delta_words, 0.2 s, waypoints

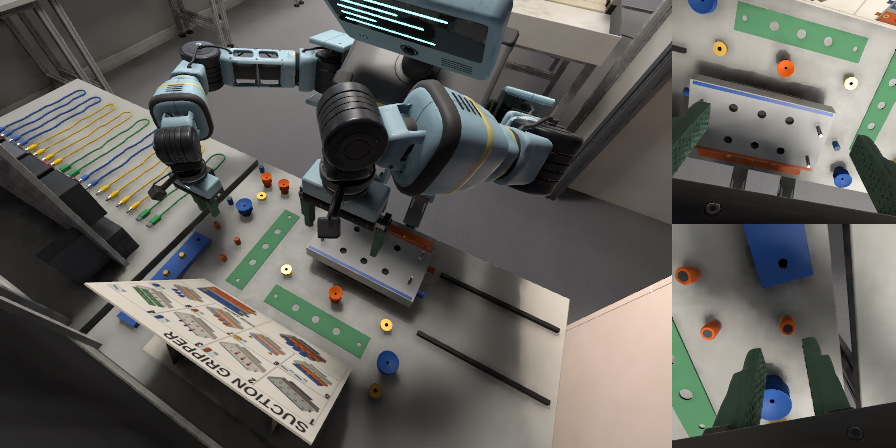R -305 636 490, -1 100 1, -89 -1 46, 30. L 23 421 281, 0 100 0, -88 0 47, 110. Base. Camera 729, 3 82 58, 100 -3 0

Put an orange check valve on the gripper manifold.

R down 18 near 1 tipaway 0 L away 1 tipaway 0
